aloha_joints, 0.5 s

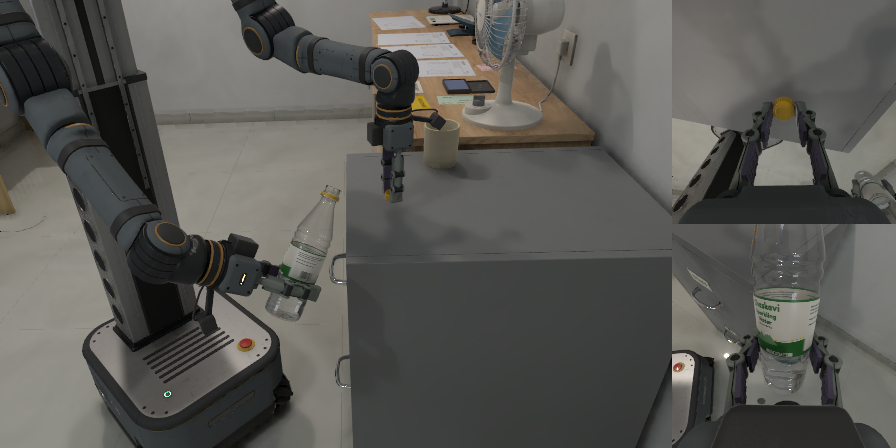R joints 29 -3 32 63 -58 -117, 561 0 29, 24 80 -55, 97 -20 14, 54. L joints 12 13 77 13 -90 59, 484 306 51, -1 0 -100, 88 -47 0, 30. Torso joints 778. Camera 1086 -399 536, -63 58 -52, 69 72 -4
[0.216, 0.226, 1.339, 0.222, -1.563, 1.025, 0.28, 0.498, -0.059, 0.552, 1.105, -1.014, -2.036, 0.51, 0.778]

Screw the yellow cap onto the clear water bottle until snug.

[0.333, 0.246, 1.377, 0.408, -1.804, 1.427, 0.00, 0.497, -0.059, 0.554, 1.105, -1.015, -2.035, 0.42, 0.778]
